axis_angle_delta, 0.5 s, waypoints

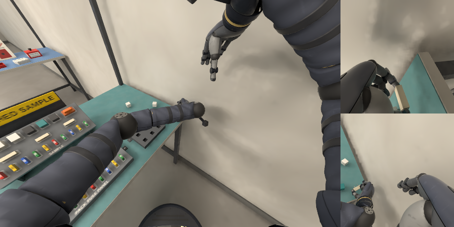R 494 -123 398, 0 0 -100, 100 0 0, 96, tips 15 -12 123, 21 106 124, 4 106 125, -13 107 122, -28 104 102. L 650 -47 54, 28 63 -72, -92 40 0, 26, tips 15 -17 124, 15 -73 125, 6 -44 70, -10 -40 62, -21 -39 56. Base. Head 0 45. Camera 131 0 554, 71 0 -71, 0 -100 0

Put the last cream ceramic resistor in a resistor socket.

right position: 0.0 0.0 0.0; thumb: 0.0 0.0 0.0
left position: 0.0 -0.1 1.3; rotation: 0.69 0.72 -0.05 0.6; gripper: 1.2; thumb: 0.0 -0.7 -0.1; index: 0.0 0.7 -0.1; middle: 0.0 0.0 -0.5; ring: 0.0 0.0 -0.4; little: 0.0 -0.1 -0.4
base: 0.0 0.0 0.0
